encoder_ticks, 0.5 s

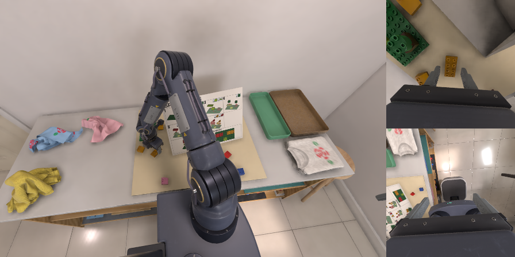R joints -32 28 22 77 -22 94 55, 375 32 485, 0 0 -100, 0 -100 0, 110. L joints 110 42 -19 105 55 28 -125, -164 511 46, 0 0 -100, 71 -70 0, 51. Torso joints 589. Base. Head 82 55. Camera -19 73 832, 8 57 -82, 99 -14 0
1686,2369,2300,2919,1796,3113,2673,110,3305,2523,1837,3240,2677,2369,621,51,589,0,0,2048,2981,2675

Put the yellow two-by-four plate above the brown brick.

1686,2369,2300,2919,1796,3113,2673,110,3315,2564,1862,3218,2697,2346,606,44,589,0,0,2048,2980,2674
